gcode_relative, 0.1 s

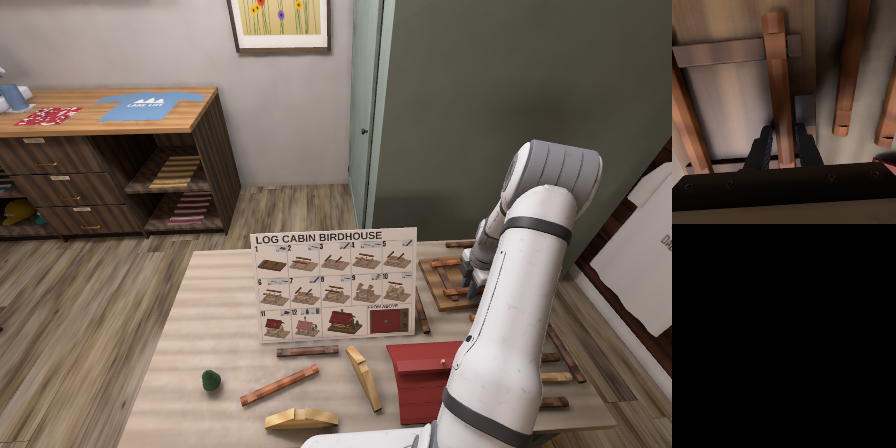R 539 -282 41, 0 0 -100, -100 -7 0, 28. Base. Head -4 42. Camera 8 145 793, 75 -5 -66, -6 -100 0

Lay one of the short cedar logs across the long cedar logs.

G91 G1 X0.3 Y0.1 Z4.6 A-0.1 B0.1 C0.2 S35.9
